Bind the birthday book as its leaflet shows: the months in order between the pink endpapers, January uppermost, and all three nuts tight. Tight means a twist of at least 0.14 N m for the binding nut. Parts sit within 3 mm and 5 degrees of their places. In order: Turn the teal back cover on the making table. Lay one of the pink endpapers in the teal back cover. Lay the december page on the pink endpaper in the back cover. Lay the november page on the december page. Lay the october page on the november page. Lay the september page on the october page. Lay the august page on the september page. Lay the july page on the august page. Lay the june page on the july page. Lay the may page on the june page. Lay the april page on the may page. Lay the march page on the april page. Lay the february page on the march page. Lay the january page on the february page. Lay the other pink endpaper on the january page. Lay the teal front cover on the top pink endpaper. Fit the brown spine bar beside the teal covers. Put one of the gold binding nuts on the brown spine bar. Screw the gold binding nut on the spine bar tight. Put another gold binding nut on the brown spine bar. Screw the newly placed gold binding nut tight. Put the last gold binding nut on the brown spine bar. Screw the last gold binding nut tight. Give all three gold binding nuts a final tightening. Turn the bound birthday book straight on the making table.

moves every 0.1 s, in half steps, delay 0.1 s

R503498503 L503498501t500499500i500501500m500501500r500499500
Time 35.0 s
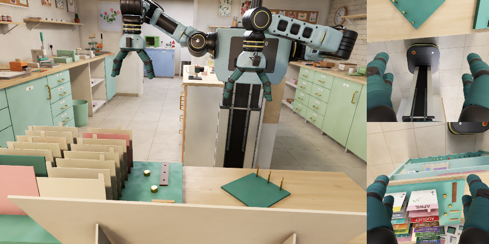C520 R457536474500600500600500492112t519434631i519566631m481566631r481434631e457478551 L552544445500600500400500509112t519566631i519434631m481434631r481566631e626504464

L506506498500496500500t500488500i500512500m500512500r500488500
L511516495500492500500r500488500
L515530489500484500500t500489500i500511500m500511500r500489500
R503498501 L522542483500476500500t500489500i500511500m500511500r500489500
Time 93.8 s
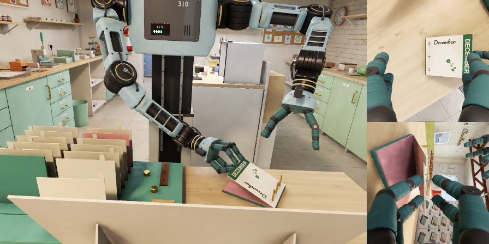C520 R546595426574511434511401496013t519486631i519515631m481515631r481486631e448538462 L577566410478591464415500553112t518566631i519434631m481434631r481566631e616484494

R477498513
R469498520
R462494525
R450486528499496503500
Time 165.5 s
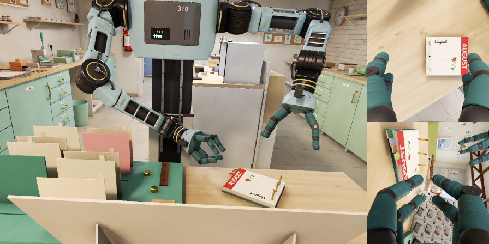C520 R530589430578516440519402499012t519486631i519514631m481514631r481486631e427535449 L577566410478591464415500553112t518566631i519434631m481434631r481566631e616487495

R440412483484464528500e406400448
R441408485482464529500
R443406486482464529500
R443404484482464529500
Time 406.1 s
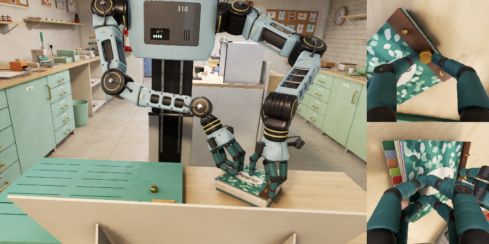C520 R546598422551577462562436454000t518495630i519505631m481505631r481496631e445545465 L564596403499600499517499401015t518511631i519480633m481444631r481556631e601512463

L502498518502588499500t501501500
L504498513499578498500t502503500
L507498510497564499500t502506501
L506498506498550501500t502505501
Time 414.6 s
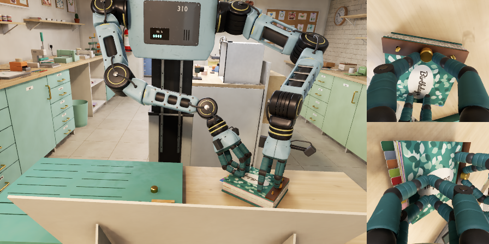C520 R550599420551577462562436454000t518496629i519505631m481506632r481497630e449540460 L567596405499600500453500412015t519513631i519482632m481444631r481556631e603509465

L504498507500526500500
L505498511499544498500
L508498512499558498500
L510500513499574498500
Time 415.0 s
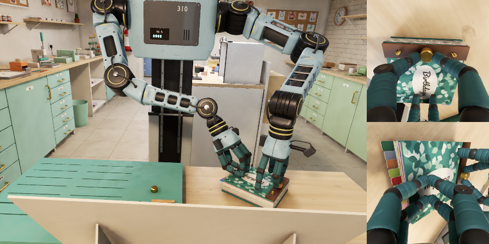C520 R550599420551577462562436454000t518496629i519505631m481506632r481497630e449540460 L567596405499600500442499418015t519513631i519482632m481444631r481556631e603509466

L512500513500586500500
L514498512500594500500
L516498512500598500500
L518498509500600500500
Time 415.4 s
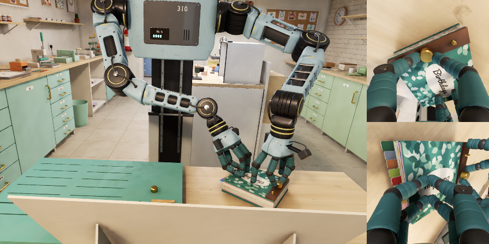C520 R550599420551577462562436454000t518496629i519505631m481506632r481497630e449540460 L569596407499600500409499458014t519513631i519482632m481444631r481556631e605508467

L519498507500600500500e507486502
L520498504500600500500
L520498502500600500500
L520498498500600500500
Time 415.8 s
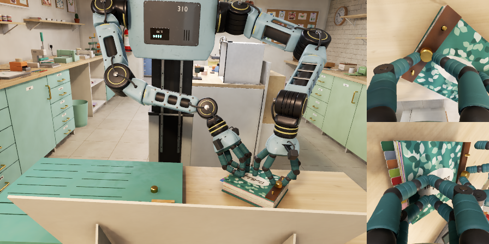C520 R550599420551577462562436454000t518496629i519505631m481506632r481497630e449540460 L572596408499600501401499514014t519513631i519482632m481444631r481556631e606506468

L520498496500600500500
L517498493499600498500
L516498491499600498500
L515500489499600498500
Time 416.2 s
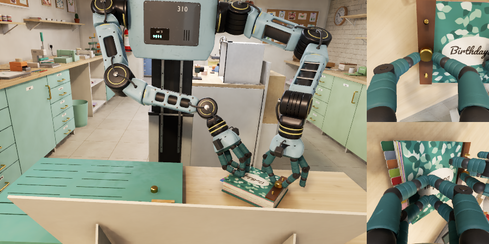C520 R550599420551577462562436454000t518496629i519505631m481506632r481497630e449540460 L575596408500600501420499560014t519512631i519482632m481444631r481556631e606505468

L512498486500600500500
L510498484500600500500
L508498485500598500500
L506498486500590500500
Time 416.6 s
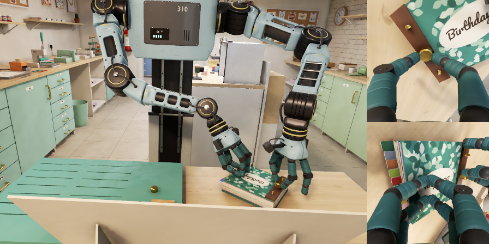C520 R550599420551577462562436454000t518496629i519505631m481506632r481497630e449540460 L577596406501600501466499594014t519512631i519482632m481444631r481556631e605505467

L502498487500578500500
L498498488500564500500t499503501
L495498491500550500500t499505502
L494498495500532500500t499507503
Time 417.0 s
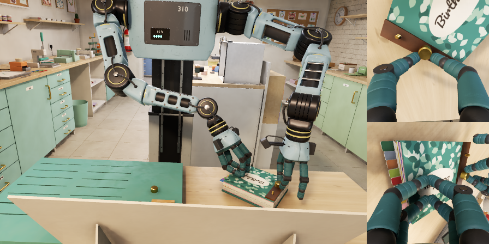C520 R550599420551577462562436454000t518496629i519505631m481506632r481497630e449540460 L579596404501600501512499599013t519511630i519482633m481444631r481556631e605505465

Lt499503502
Lt500499500
Lt501496498
hold
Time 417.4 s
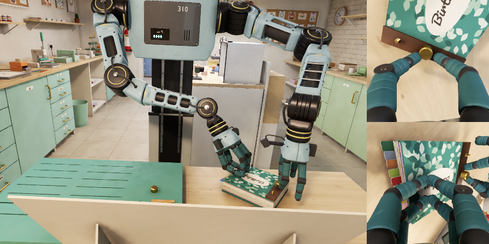C520 R550599420551577462562436454000t518496629i519505631m481506632r481497630e449540460 L578596402501600500526499596016t518515633i519483632m481444631r481556631e604505464

hold
Lt500505499i500496500
Lt500504498
Lt500505499i500497499
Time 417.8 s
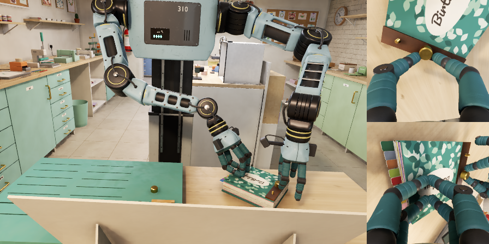C520 R550599420551577462562436454000t518496629i519505631m481506632r481497630e449540460 L578596402501600500526499596016t519514631i519482632m481444631r481556631e604505464

Lt500507500i500497499
Lt500506501i500497499
Li500498500
Lt500501501i500499500
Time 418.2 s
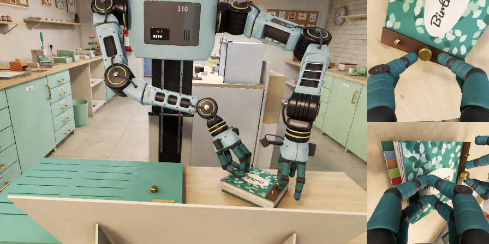C520 R550599420551577462562436454000t518496629i519505631m481506632r481497630e449540460 L578596403501600501526499597030t519523631i519477632m481444631r481556631e604505464

Li500501500
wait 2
L499500503500482500500e499494498
L497498505500464500500
L497498509500440500500
L495498512500422500500
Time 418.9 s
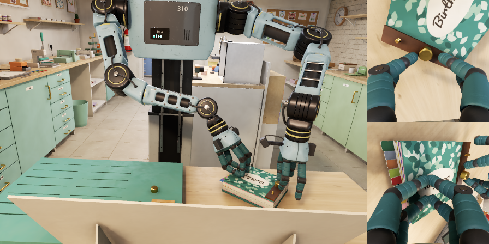C520 R550599420551577462562436454000t518496629i519505631m481506632r481497630e449540460 L578596403501600501518499598029t519523631i519477632m481444631r481556631e604504464

L493498513500402500500
L490498514500386500500
L486498517500376500500
L484498517500370500500
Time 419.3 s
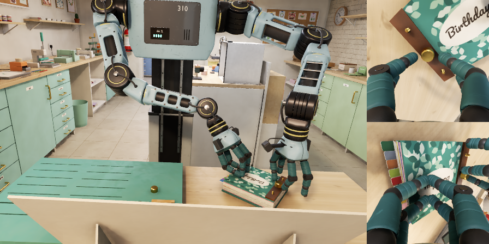C520 R550599420551577462562436454000t518496629i519505631m481506632r481497630e449540460 L577596405500600501468499595029t519523631i519478632m481444631r481556631e605504466

L482500516500368500500
L479498513500368500500
L478498509500368500500
L477498507500368500500e497504497
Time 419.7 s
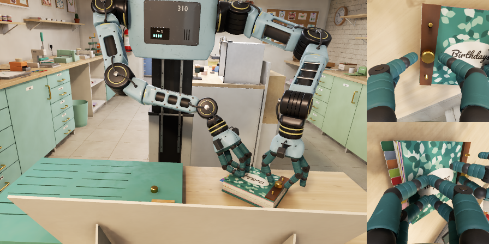C520 R550599420551577462562436454000t518496629i519505631m481506632r481497630e449540460 L574596407500600501412499547029t519523631i519478632m481444631r481556631e605505467

L478498503500368500500
L479500498500368500500
L479500494500370500500
L480500489500370500500
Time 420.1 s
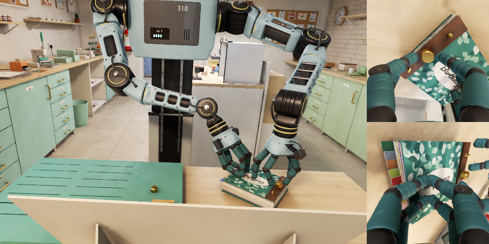C520 R550599420551577462562436454000t518496629i519505631m481506632r481497630e449540460 L571595407499600501404499474029t519523631i519478632m481444631r481556631e605506467

L483498486500368500500
L486498483500368500500
L488500483500368500500
L492500482500368500500
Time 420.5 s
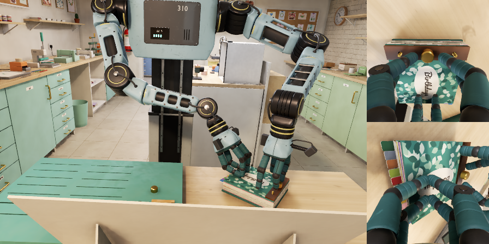C520 R550599420551577462562436454000t518496629i519505631m481506632r481497630e449540460 L568595405499600500448499415029t519523631i519478632m481444631r481556631e603509466

L496498480500368500500e490508487
L500498481500368500500
L506500479500370500500
L509500481500370500500
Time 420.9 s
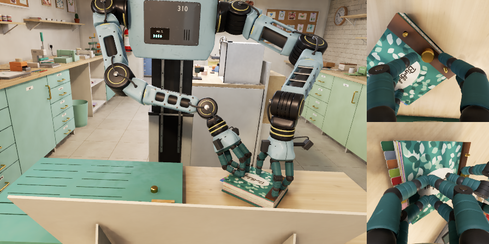C520 R550599420551577462562436454000t518496629i519505631m481506632r481497630e449540460 L568595402499600499511500401029t519523631i519478632m481444631r481556631e602510464

L512502484500370500500
L515502487500368500500
L517500488500368500500
L518500492500368500500
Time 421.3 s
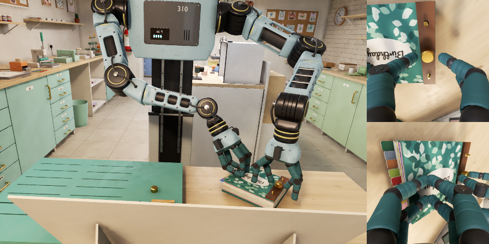C520 R550599420551577462562436454000t518496629i519505631m481506632r481497630e449540460 L570596399500600499582500442029t519523631i519478632m481444631r481556631e600512463

L520500498502368499500
L519500500500370500500
L518500505500382500500
L514500506500396500500
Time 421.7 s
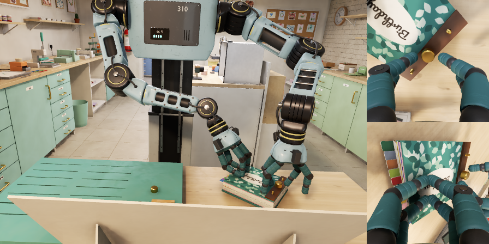C520 R550599420551577462562436454000t518496629i519505631m481506632r481497630e449540460 L573596398500600499599500514029t519523631i519478632m481444631r481556631e600514464

L513498507500416500500
L509500508500434500500e503496503
L506498505500458500500
hold
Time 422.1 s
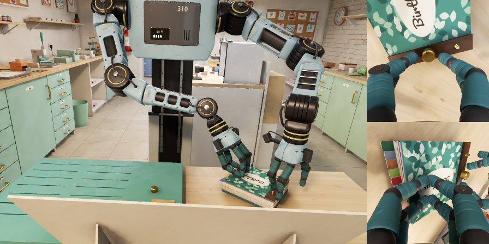C520 R550599420551577462562436454000t518496629i519505631m481506632r481497630e449540460 L576596399500600500578500563029t519523631i519478632m481444631r481556631e601514466

hold
hold
hold
Lt500493500i500507499
hold
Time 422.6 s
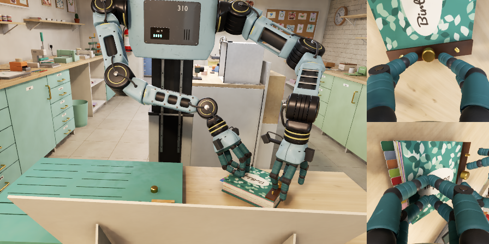C520 R550599420551577462562436454000t518496629i519505631m481506632r481497630e449540460 L576596399500600500572500570029t519523631i519478632m481444631r481556631e601513466

Lt500494500
Lt500497500i500503500
Lt500496499
Lt500494498i500503500
Lt500493498i500504500
Lt500493498i500505500
Lt500493498i500506499
